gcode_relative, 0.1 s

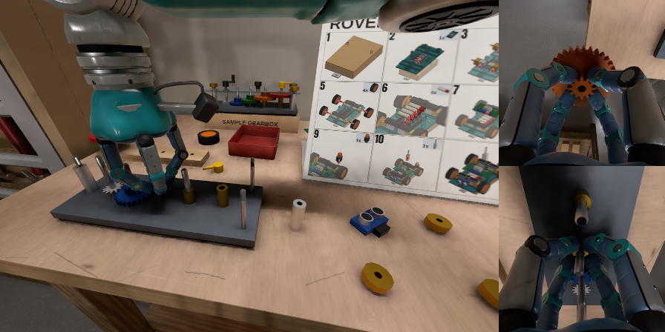R 383 104 47, 0 0 -100, -51 86 0, 9, tips 0 -12 122, 11 0 123, 0 10 123, -11 0 123. L 417 388 154, 0 0 -100, 60 -80 0, 19, tips 0 16 123, 16 0 123, 0 -16 122, -16 0 123. Base. Head -5 31. Camera 167 -8 198, 85 -8 -52, -9 -100 0

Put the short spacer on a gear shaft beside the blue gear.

T1 G91 G1 X-0.6 Y0.1 Z-2.0 A0.0 B0.0 C0.0 S0.0
T2 G91 G1 X0.0 Y0.0 Z0.0 A0.0 B0.0 C0.0 S4.3
